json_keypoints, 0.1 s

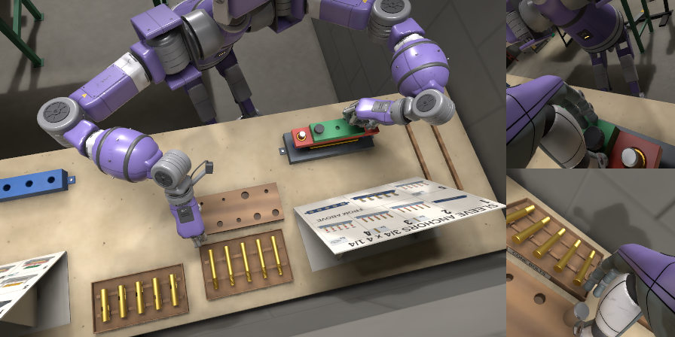R 504 -373 81, 0 0 -100, 94 -35 0, 41, tips 15 19 124, 24 75 125, 6 75 125, -10 40 66. L 519 172 136, 0 0 -100, 87 49 0, 42, tips 15 -18 124, 24 -75 125, 7 -75 125, -10 -40 66. Base. Camera 657 -340 920, -23 21 -95, 56 82 4
{"right": {"points": [504.0, -372.5, 201.0, 475.2, -362.1, 81.0, 532.9, -383.4, 81.0], "thumb": [15.4, 18.7, 123.9], "index": [23.7, 75.0, 125.1], "middle": [6.3, 75.3, 125.1], "ring": [-9.9, 40.1, 65.8]}, "left": {"points": [519.5, 171.5, 256.2, 545.8, 186.6, 136.1, 492.0, 156.5, 136.4], "thumb": [14.9, -18.3, 124.3], "index": [24.1, -75.1, 125.1], "middle": [6.6, -74.9, 125.1], "ring": [-9.8, -40.3, 65.7]}, "base": [0.0, 0.0, 0.000]}

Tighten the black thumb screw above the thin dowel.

{"right": {"points": [503.6, -372.3, 201.4, 474.7, -362.0, 81.3, 532.6, -383.4, 81.4], "thumb": [15.5, 18.7, 123.9], "index": [24.0, 75.3, 125.1], "ring": [-9.9, 40.2, 65.0]}, "left": {"points": [519.4, 171.7, 256.2, 540.5, 193.6, 136.1, 497.3, 149.4, 136.4], "thumb": [15.1, -18.0, 124.3], "index": [24.1, -75.1, 125.0], "middle": [6.6, -75.0, 125.1], "ring": [-9.9, -40.9, 65.4]}, "base": [0.1, 0.1, 0.000]}
